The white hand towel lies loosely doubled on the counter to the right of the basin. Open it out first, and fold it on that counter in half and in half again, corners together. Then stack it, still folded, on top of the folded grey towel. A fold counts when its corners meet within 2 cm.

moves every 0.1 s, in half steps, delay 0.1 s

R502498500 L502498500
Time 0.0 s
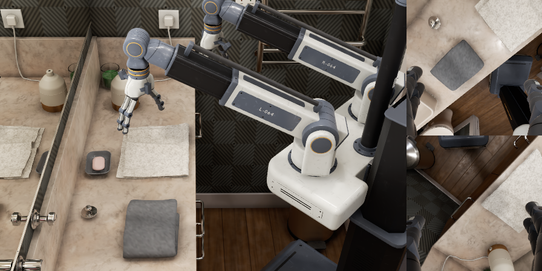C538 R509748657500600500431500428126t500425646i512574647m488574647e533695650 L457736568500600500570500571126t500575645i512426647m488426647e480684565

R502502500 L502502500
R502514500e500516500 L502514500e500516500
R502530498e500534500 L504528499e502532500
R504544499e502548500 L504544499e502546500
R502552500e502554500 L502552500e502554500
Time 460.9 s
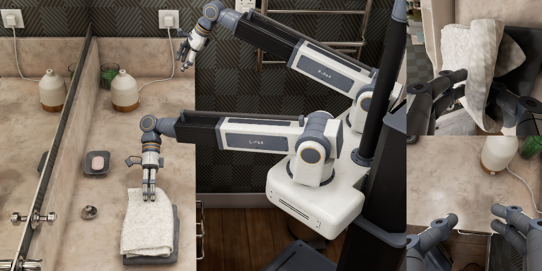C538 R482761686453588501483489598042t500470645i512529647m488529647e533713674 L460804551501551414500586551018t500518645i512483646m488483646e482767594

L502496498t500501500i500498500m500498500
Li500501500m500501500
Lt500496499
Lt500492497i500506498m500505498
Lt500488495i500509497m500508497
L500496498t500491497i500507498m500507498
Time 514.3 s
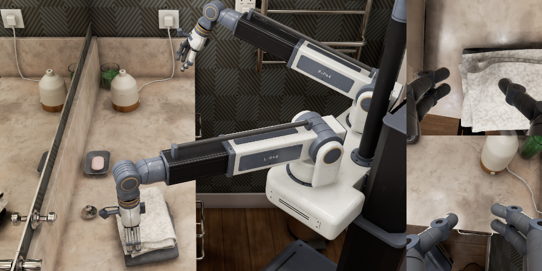C538 R482761686453588501483489598042t500470645i512529647m488529647e533713674 L452797505500600502483498599063t500540646i512460647m488461647e476737513

hold
L502496498
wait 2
L500494500498488500500
L498492500493474496500
L498490500489468496500
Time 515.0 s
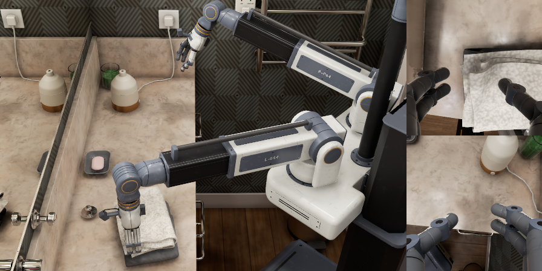C538 R482761686453588501483489598042t500470645i512529647m488529647e533713674 L451797504500600502478498597063t500540646i512460647m488461647e475737512

L498488500489466496500
L498488500489464494500
L498488500489464494500
L498490500487464493500
L498490500487466495500
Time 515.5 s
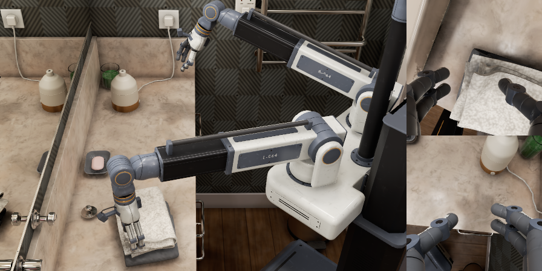C538 R482761686453588501483489598042t500470645i512529647m488529647e533713674 L451795504506600492449510585063t500540646i512460647m488461647e470735516

L498492500489466494500
L498494500489466492500
L498498498490464490500
L500502500490466488500
L500504498492466488500
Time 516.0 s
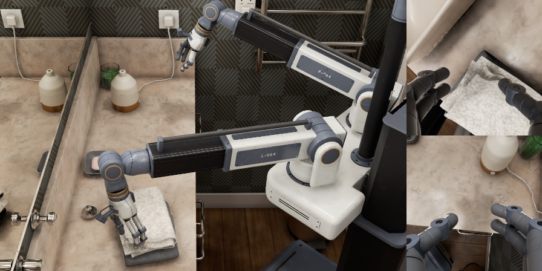C538 R482761686453588501483489598042t500470645i512529647m488529647e533713674 L450794503517598486426522564063t500540646i512460647m488461647e463736518

L500506498492466488500
L500506498492466488500
L500504500492466488500
L502506498494472489500
L504512499495480493500
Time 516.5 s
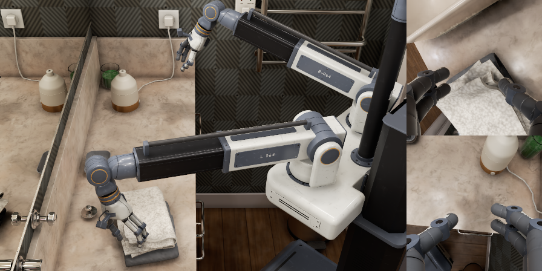C538 R482761686453588501483489598042t500470645i512529647m488529647e533713674 L450796503530594486415533540063t500540646i512460647m488461647e456739517

L506516499497488495500
L506516499
L504508501
hold
hold
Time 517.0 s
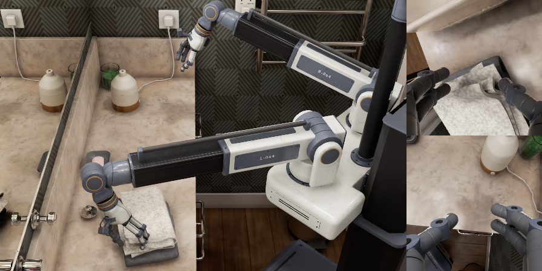C538 R482761686453588501483489598042t500470645i512529647m488529647e533713674 L450800503536593488412538530063t500540646i512460647m488461647e453743517

hold
L504504499
L508510500
L512510501
L514504503
L516500501
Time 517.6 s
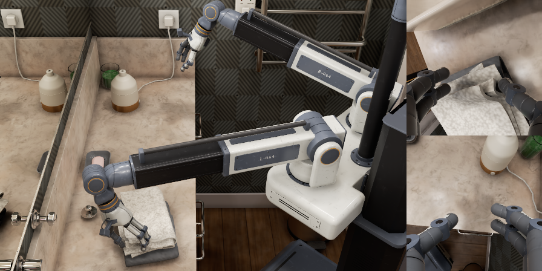C538 R482761686453588501483489598042t500470645i512529647m488529647e533713674 L451802503535593487412538530063t500540646i512460647m488461647e454745517

L516496501
L514490501
L510486502
L506484499
L506484499
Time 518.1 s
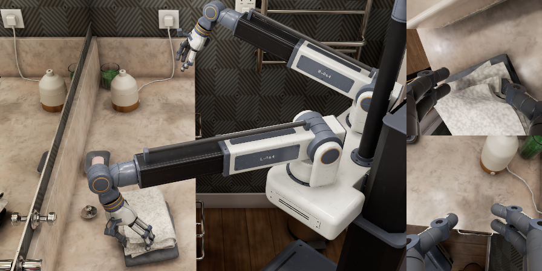C538 R482761686453588501483489598042t500470645i512529647m488529647e533713674 L455801503535593487412538530063t500540646i512460647m488461647e457744517

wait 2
L502496500
hold
L500496500
L496500497
L489502494
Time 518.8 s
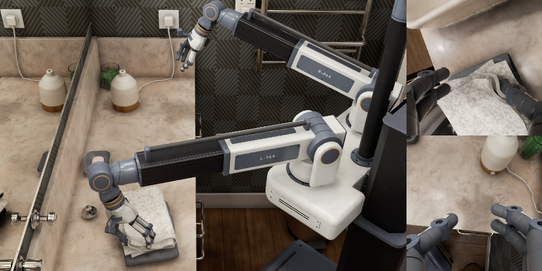C538 R482761686453588501483489598042t500470645i512529647m488529647e533713674 L455800503535593487412538530063t500540646i512460647m488461647e457743517

L485502493
L481498494
L481494494500502502500
L480490496501506504500
L484480497504516509500
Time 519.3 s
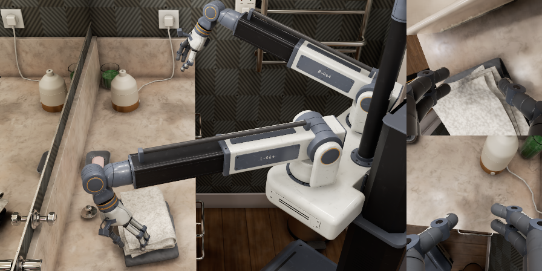C538 R482761686453588501483489598042t500470645i512529647m488529647e533713674 L450800501535593487413537531063t500540646i512460647m488461647e453743515

L487472495507526514500
L491468494509532516500
L491472496509536516500
L492480498510538512500
L496488501511538506500
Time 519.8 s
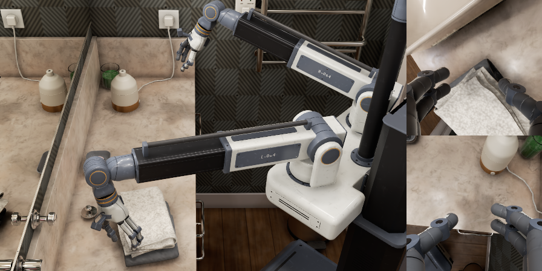C538 R482761686453588501483489598042t500470645i512529647m488529647e533713674 L446794500520597487420524555063t500540646i512460647m488461647e458736515

L498496502511538504500
L497496504511538504500
L498496502511538504500
L498496502511538504500
L498496502511538504500
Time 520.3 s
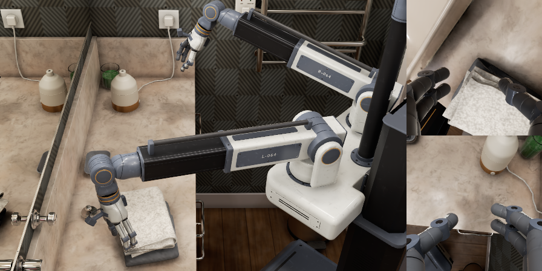C538 R482761686453588501483489598042t500470645i512529647m488529647e533713674 L444794501513599491443514581063t500540646i512460647m488461647e461734513

L498496502511538504500
L498496502512538502500
L497496504512538502500
L498496502509534504500
L498496502507526504500
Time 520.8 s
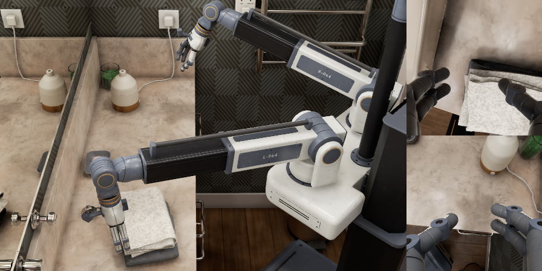C538 R482761686453588501483489598042t500470645i512529647m488529647e533713674 L443793502508600498474504596063t500540646i512460647m488461647e462734510

L500496500506514501500
L502496500502506500500
hold
hold
L506496501502514502500t500504500i500496500m500496500
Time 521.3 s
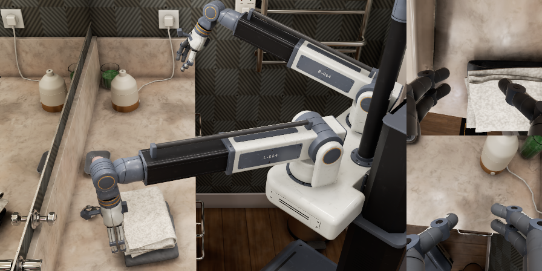C538 R482761686453588501483489598042t500470645i512529647m488529647e533713674 L442793502507600500483501599063t500540646i512460647m488461647e462734510

L509494504502530502500t500513500i500488500m500487500
L515492505502548502500t500513500i500487500m500486500
L517490506502560502500t500510500
L521490507503570505500
L521490507503576505500
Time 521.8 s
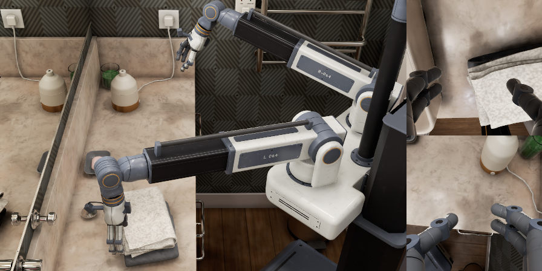C538 R482761686453588501483489598042t500470645i512529647m488529647e533713674 L445792503504600499520500598088t500553646i512448647m488448647e467733511

L523490507503578505500
L523488507503578505500
L525490507505578505500
L525494507505578507500
L527498508507578508500
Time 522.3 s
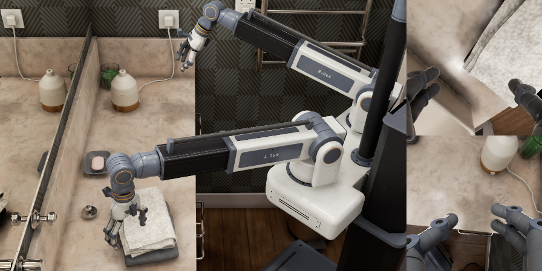C538 R482761686453588501483489598042t500470645i512529647m488529647e533713674 L450790504499600501578500562090t500554646i512447647m488447647e475732512

L527498508507576506500
L527498508509576506500
L527498508509578508500
L529498508509578508500
L527500508509578508500
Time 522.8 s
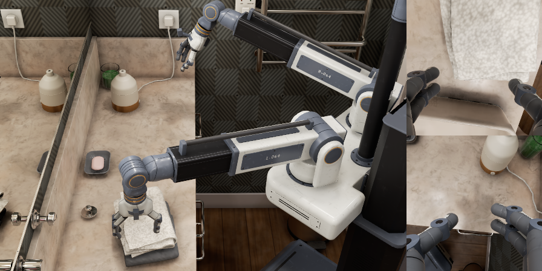C538 R482761686453588501483489598042t500470645i512529647m488529647e533713674 L457791507496599510600504498090t500554646i512447647m488447647e483732510

L525504505510576512500
L523508505512574519500
L523510505513574523500
L522512505513574523500
L522512505513572523500
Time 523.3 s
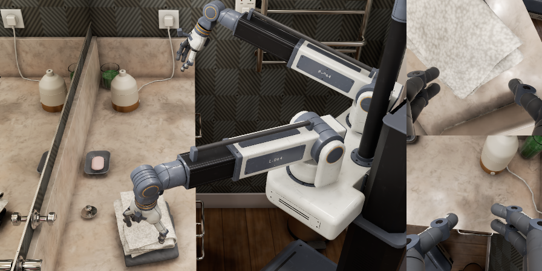C538 R482761686453588501483489598042t500470645i512529647m488529647e533713674 L462793508493597522579519442090t500554646i512447647m488447647e489735506

L520512504513570523500
L518512504512564523500
L516512503510554519500
L511518504509538514500
L507528506511522508500
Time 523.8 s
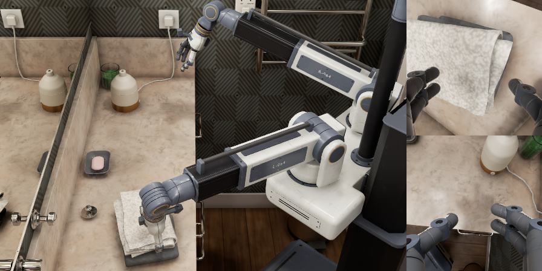C538 R482761686453588501483489598042t500470645i512529647m488529647e533713674 L466796510491592537530538412090t500554646i512447647m488447647e493740499

L503532507509510504500
L503530507507504504500
L503518505
hold
hold
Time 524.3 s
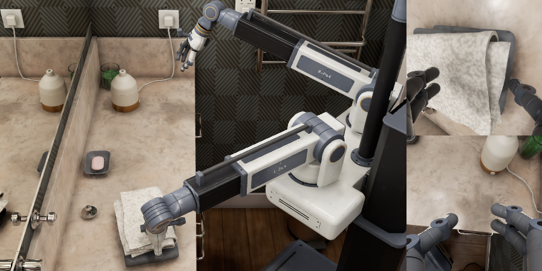C538 R482761686453588501483489598042t500470645i512529647m488529647e533713674 L467804511491589545518545413090t500554646i512447647m488447647e494748497

hold
L502490502498500500500
L501486506496500499500
L500486510494500499500
L499490512
L499490512496500499500
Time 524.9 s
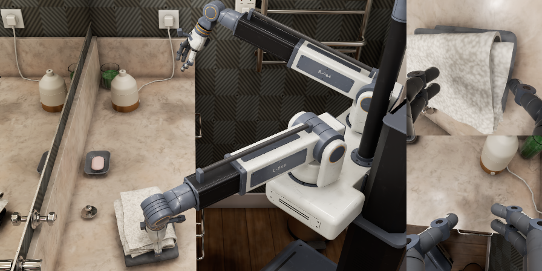C538 R482761686453588502483489598042t500470645i512529647m488529647e533713674 L467802512492590542518543411090t500554646i512447647m488447647e494746499

L500488510
L502488509498500500500
L502488509498500500500
L502484509496500499500
L502482509496500499500
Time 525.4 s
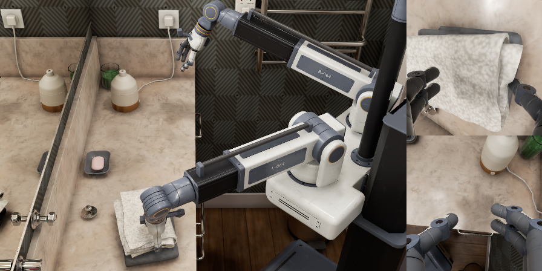C538 R482761686453588502483489598042t500470645i512529647m488529647e533713674 L466800515492591540519541411090t500554646i512447647m488447647e493743503

L502482509496500499500
L502482509496500499500
hold
hold
hold
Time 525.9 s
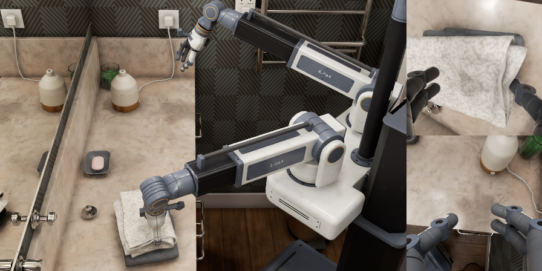C538 R482761686453588501483489598042t500470645i512529647m488529647e533713674 L467797516493593537519538409090t500554646i512447647m488447647e493740505

L502496500
hold
L502498500
L501506494502500500500
L502512488504500501500
L501514486506500501500
L503514486
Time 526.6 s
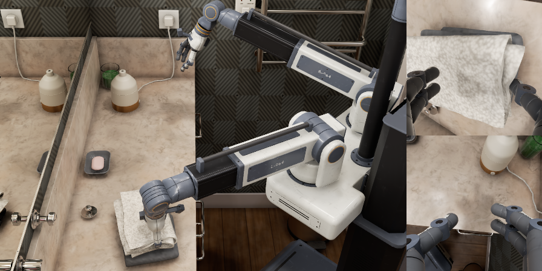C538 R482761686453588501483489598042t500470645i512529647m488529647e533713674 L466799515492592539519540410090t500554646i512447647m488447647e493743502

L505510485
L510506484502500500500
L519500488
L526498495502500500500
L530496502
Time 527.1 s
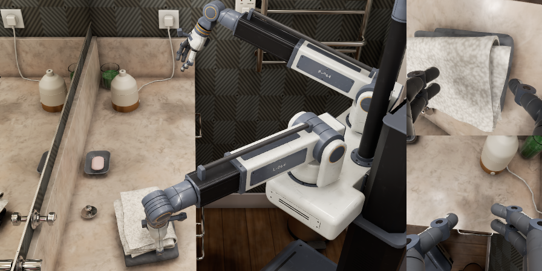C538 R482761686453588501483489598042t500470645i512529647m488529647e533713674 L469801511492591541519542411090t500554646i512447647m488447647e495745499

L529498506
L520498504
hold
hold
L502496500
hold
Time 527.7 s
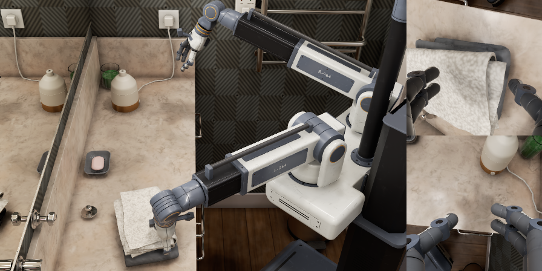C538 R482761686453588501483489598042t500470645i512529647m488529647e533713674 L473801512492591541519542411090t500554646i512447647m488447647e499745500

L505498507
L507500514
L509498516
L507498516
L505496515
L503496515
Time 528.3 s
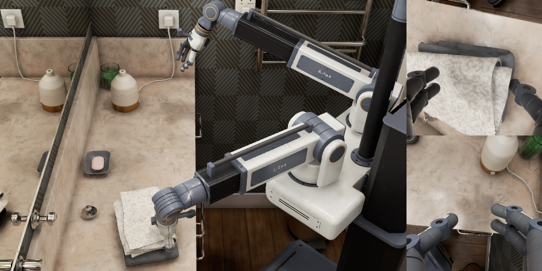C538 R482761686453588501483489598042t500470645i512529647m488529647e533713674 L474801515492591541519542411090t500554646i512447647m488447647e501745503

L503494515
L503492513
L506492509
L509494508
L511496506
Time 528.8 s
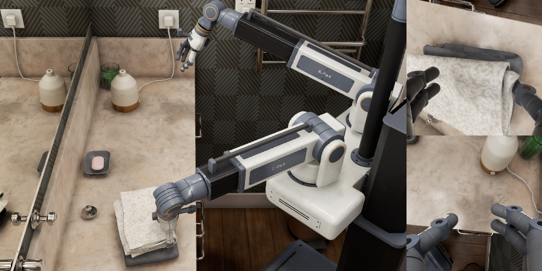C538 R482761686453588501483489598042t500470645i512529647m488529647e533713674 L475800518492591541519542411090t500554646i512447647m488447647e502744505

L513496505
L514496503
L512498501
L508498500
hold
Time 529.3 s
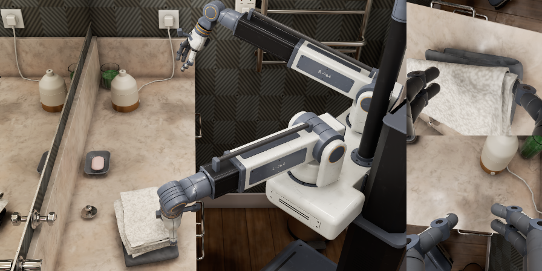C538 R482761686453588501483489598042t500470645i512529647m488529647e533713674 L478800519492591541519542411090t500554646i512447647m488447647e504744506

hold
hold
L503498495
L504498489
L503498484
L504498482
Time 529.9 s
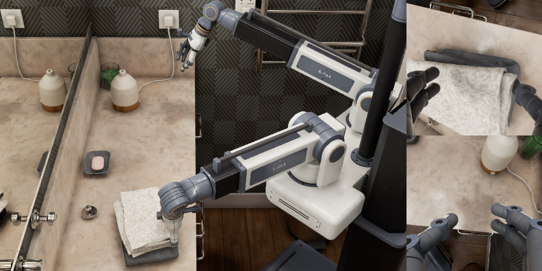C538 R482761686453588501483489598042t500470645i512529647m488529647e533713674 L478800518492591541519542411090t500554646i512447647m488447647e505744505

L504498480
L507496479
L507488479498500500500
L506476483496500499500
L507468487492500498500
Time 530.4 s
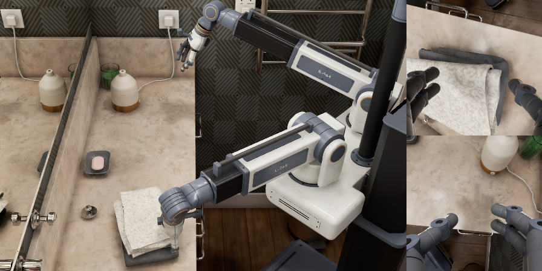C538 R482761686453588501483489598042t500470645i512529647m488529647e533713674 L479799512492591541519541411090t500554646i512447647m488447647e505742501

L506466491492500498500
L503476495
L502488498
hold
hold
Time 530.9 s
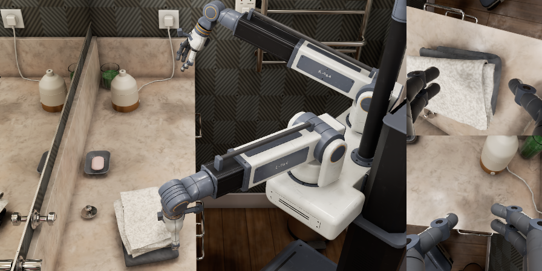C538 R482761686453588501483489598042t500470645i512529647m488529647e533713674 L479794510493593537519538409090t500554646i512447647m488447647e505738501

L504478511494498499500
L506454522488496498500
L508430539483492494500
L510420551479490493500
L508418569477488493500
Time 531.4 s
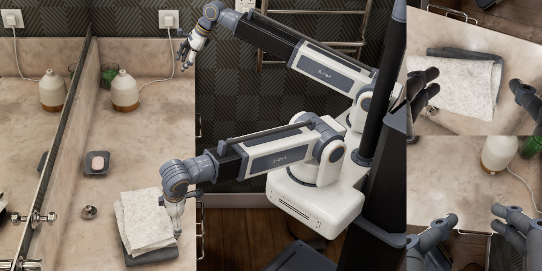C538 R482761686453588502483489598042t500470645i512529647m488529647e533713674 L481782517495596526525526407090t500554646i512447647m488447647e506727512

L503420580477486493500
L502426588479486492500
L499430590481486492500
L501436584483486494500
L500442576485488495500
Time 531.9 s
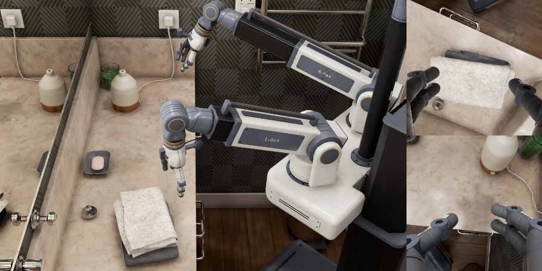C538 R482761686453588502483489598042t500470645i512529647m488529647e533713674 L481763538499600506537506407090t500554646i512447647m488447647e505711539

L502456558489490496500
L502470539493494496500
L502484521
hold
hold
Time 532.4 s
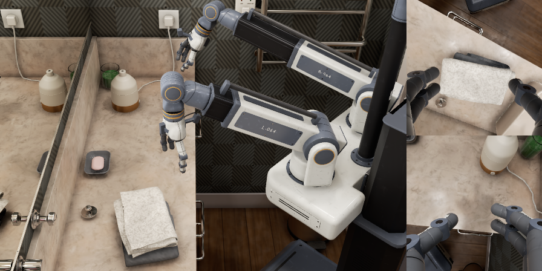C538 R482761686453588501483489598042t500470645i512529647m488529647e533713674 L481757548501600500542499409090t500554646i512447647m488447647e504706549

hold
hold
hold
hold
L502498498
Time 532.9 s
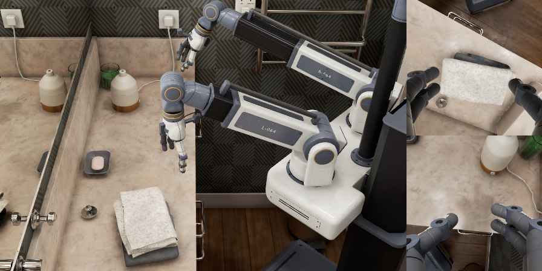C538 R482761686453588501483489598042t500470645i512529647m488529647e533713674 L481757548501600500542500409090t500554646i512447647m488447647e504706549

hold
hold
hold
hold
hold
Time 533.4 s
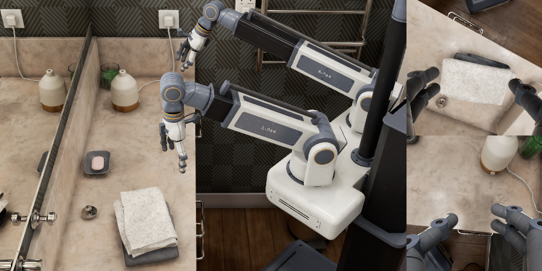C538 R482761686453588501483489598042t500470645i512529647m488529647e533713674 L481757547501600500542500409090t500554646i512447647m488447647e504706549

done
